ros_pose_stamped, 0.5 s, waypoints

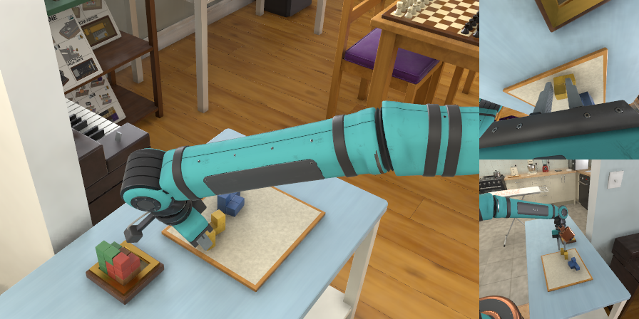R 674 160 43, -12 -41 -90, 96 -27 0, 25. Camera 240 717 808, 41 -66 -63, -84 -55 2
pose: {position: {x: 0.6735, y: 0.1603, z: 0.0435}, orientation: {x: 0.778, y: 0.589, z: -0.174, w: 0.131}}
gripper: {position: 0.0252}

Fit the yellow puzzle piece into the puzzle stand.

pose: {position: {x: 0.6731, y: 0.1609, z: 0.0563}, orientation: {x: 0.778, y: 0.589, z: -0.174, w: 0.131}}
gripper: {position: 0.0107}
